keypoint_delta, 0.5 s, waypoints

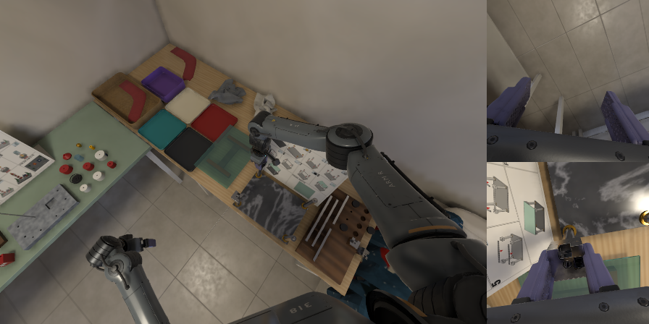R 88 826 334, 11 99 -8, -58 0 -81, 40. L -420 824 -37, 0 100 0, -96 0 -30, 94. Base. Head -17 68. Camera 1028, 0 92 38, 100 0 0

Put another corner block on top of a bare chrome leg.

R499494501512500510493500484 L500500500 B500500500
